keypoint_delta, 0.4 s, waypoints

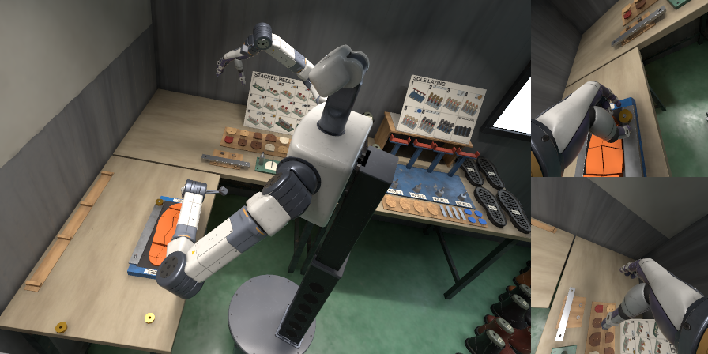R -38 634 1244, 0 100 0, -90 0 44, 96, tips 15 -12 123, 21 106 124, 4 106 125, -13 107 122, -28 104 102. L -114 1004 860, 0 100 0, 22 0 -98, 27, tips 15 -17 124, 15 -77 126, 6 -43 74, -10 -40 66, -21 -39 59. Camera 1066, 11 68 73, 99 -16 0

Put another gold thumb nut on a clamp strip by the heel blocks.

R500500500 L495482467504501505497501493t500500500i500500500m500500500r500500500l500500500
